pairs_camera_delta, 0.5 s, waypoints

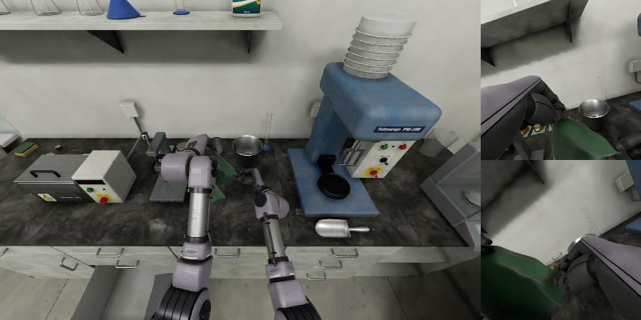R -17 62 782, -88 -6 46, 36 -73 59, 0, tips 13 39 124, 21 50 125, 5 46 125, -12 43 55, -28 40 51. L -98 -29 688, 33 27 91, 17 93 -34, 0, tips 11 -48 124, 21 -50 125, 5 -55 127, -12 -43 55, -28 -40 51. Base. Head 0 46. Camera 1625, 0 -70 -72

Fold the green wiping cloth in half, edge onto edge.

R: position x=+43 y=-6 z=-52 rotation rx=+0.0 ry=+4.1 rz=-11.0 thumb thumb_x=+9 thumb_y=+43 thumb_z=-26 index index_x=-2 index_y=-25 index_z=-13 middle middle_x=+0 middle_y=-20 middle_z=-14 ring ring_x=+0 ring_y=+0 ring_z=+0 little little_x=+0 little_y=+0 little_z=+0 | L: position x=+8 y=+18 z=-28 rotation rx=-3.3 ry=+7.5 rz=-0.4 thumb thumb_x=+11 thumb_y=-42 thumb_z=-27 index index_x=-2 index_y=+24 index_z=-13 middle middle_x=+0 middle_y=+24 middle_z=-16 ring ring_x=+0 ring_y=+0 ring_z=+0 little little_x=+0 little_y=+0 little_z=+0
